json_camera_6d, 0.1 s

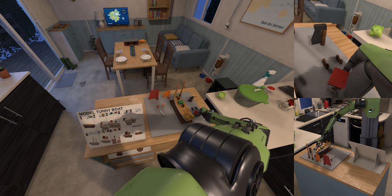R 452 141 885, -21 43 88, 65 -61 46, 21, tips 15 21 124, 15 69 125, 7 44 68, -10 40 60. Base. Head -37 49. Camera 794, 0 -66 -75
{"arm": {"position": [0.452, 0.141, 0.885], "rotation": [-0.732, -0.664, 0.151, 0.647, -0.609, 0.459], "gripper": 0.021, "thumb": [0.015, 0.021, 0.124], "index": [0.015, 0.069, 0.125], "middle": [0.007, 0.044, 0.068], "ring": [-0.010, 0.040, 0.060]}, "base": [0.000, 0.000, 0.000], "head": [-0.643, 0.852]}

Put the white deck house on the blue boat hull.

{"arm": {"position": [0.453, 0.136, 0.880], "rotation": [-0.727, -0.669, 0.155, 0.654, -0.605, 0.455], "gripper": 0.006, "thumb": [0.015, 0.030, 0.123], "index": [0.016, 0.060, 0.123], "middle": [0.007, 0.044, 0.065], "ring": [-0.010, 0.041, 0.058]}, "base": [0.000, 0.000, 0.000], "head": [-0.641, 0.853]}
